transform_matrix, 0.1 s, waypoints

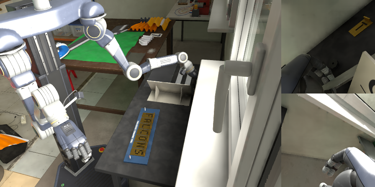R 439 -242 967, 4 -1 -100, 99 -14 4, 20, tips 15 29 124, 23 65 125, 7 65 125, -10 40 66, -22 39 60. L 476 591 765, 0 0 -100, -93 -36 0, 13, tips 15 -33 124, 23 -61 125, 6 -60 125, -10 -41 57, -22 -41 52. Base. Camera 955 -507 1579, -53 62 -57, 79 61 -7
right matrix: 0.141 0.989 0.043 0.439 0.990 -0.140 -0.009 -0.242 -0.003 0.044 -0.999 0.967; gripper: 0.020; thumb: 0.015 0.029 0.124; index: 0.023 0.065 0.125; middle: 0.007 0.065 0.125; ring: -0.010 0.040 0.066; little: -0.022 0.039 0.060
left matrix: 0.357 -0.934 0.000 0.476 -0.934 -0.357 0.004 0.591 -0.003 -0.002 -1.000 0.765; gripper: 0.013; thumb: 0.015 -0.033 0.124; index: 0.023 -0.061 0.125; middle: 0.006 -0.060 0.125; ring: -0.010 -0.041 0.057; little: -0.022 -0.041 0.052
base: 0.000 0.000 0.000

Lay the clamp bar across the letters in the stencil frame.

right matrix: 0.132 0.990 0.043 0.439 0.991 -0.132 -0.007 -0.243 -0.002 0.044 -0.999 0.966; gripper: 0.021; ring: -0.010 0.040 0.065
left matrix: 0.342 -0.940 -0.001 0.476 -0.940 -0.342 0.006 0.592 -0.006 -0.001 -1.000 0.768; gripper: 0.001; thumb: 0.017 -0.056 0.115; index: 0.022 -0.051 0.122; middle: 0.006 -0.049 0.120; ring: -0.010 -0.041 0.058; little: -0.021 -0.041 0.052
base: 0.000 -0.001 0.000
